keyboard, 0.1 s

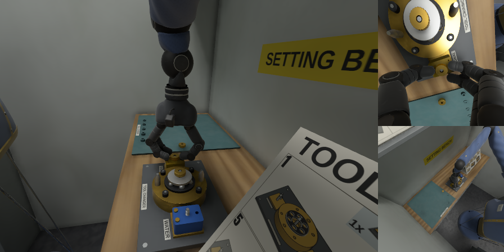R -27 273 435, 0 100 0, -98 0 19, 26, tips 0 -25 158, 15 24 160, -15 24 161. Camera 328, 2 37 93, 100 -5 0

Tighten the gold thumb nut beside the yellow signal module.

> q11 x1
